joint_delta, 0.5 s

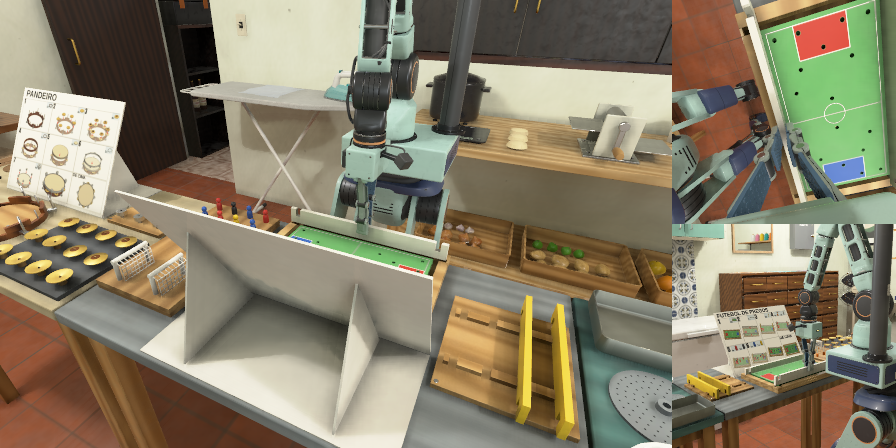R joints -3 16 7 147 -6 18 -75, 294 40 887, -1 0 -100, 100 -1 -1, 9. Torso joints 380. Base. Camera 960 274 1296, -79 -36 -50, -42 91 1

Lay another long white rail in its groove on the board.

R499507497501497492502491 B500500500
